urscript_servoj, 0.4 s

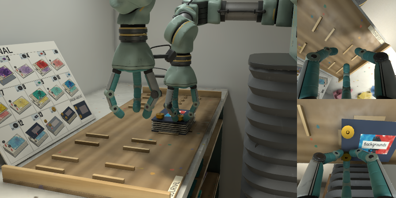R joints 93 4 -104 103 -117 91 10, 399 58 61, 0 -1 -100, -47 -88 1, 18, tips 0 -17 146, 14 8 146, -15 9 146. L joints 121 52 -129 113 -102 84 -169, 446 300 138, -1 0 -100, -95 30 1, 48, tips 0 32 147, 28 -16 146, -28 -16 147. Torso joints 332. Base. Camera 201 937 325, 31 -92 -23, -95 -32 0
servoj([1.6212, 0.0716, -1.8134, 1.8019, -2.0476, 1.5871, 0.1776]) # right
rq_move(223) # right
set_thumb([0.000, -0.017, 0.146]) # right
set_index([0.014, 0.008, 0.146]) # right
set_middle([-0.015, 0.009, 0.146]) # right
servoj([2.1121, 0.9079, -2.2584, 1.9736, -1.7729, 1.4580, -2.9540]) # left
rq_move(169) # left
set_thumb([0.000, 0.032, 0.147]) # left
set_index([0.028, -0.016, 0.146]) # left
set_middle([-0.028, -0.016, 0.147]) # left
set_torso([0.332])
set_base([0.000, 0.000, 0.0000])

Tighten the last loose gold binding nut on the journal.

servoj([1.5835, 0.0796, -1.7663, 1.8025, -2.1052, 1.6552, 0.6006]) # right
rq_move(250) # right
set_thumb([0.000, -0.001, 0.137]) # right
set_index([-0.008, -0.001, 0.133]) # right
set_middle([0.006, -0.005, 0.133]) # right
rq_move(170) # left
set_index([0.027, -0.017, 0.147]) # left
set_middle([-0.028, -0.015, 0.147]) # left
set_base([0.000, 0.000, 0.0001])
